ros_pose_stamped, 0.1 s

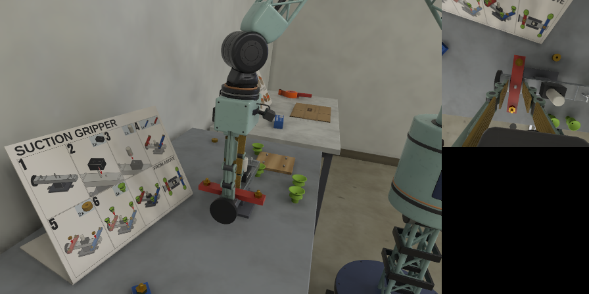R 523 -657 115, 0 0 -100, -100 1 0, 44. Base. Camera 1178 -485 500, -88 -28 -38, -33 94 6
pose: {position: {x: 0.5233, y: -0.6575, z: 0.1150}, orientation: {x: -0.703, y: 0.711, z: -0.001, w: 0.002}}
gripper: {position: 0.0444}
base: {forward: 0.0000, left: 0.0000, turn_left: 0.000}

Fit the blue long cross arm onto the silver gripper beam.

pose: {position: {x: 0.5246, y: -0.6580, z: 0.1250}, orientation: {x: -0.703, y: 0.711, z: -0.001, w: 0.002}}
base: {forward: 0.0000, left: 0.0001, turn_left: 0.000}
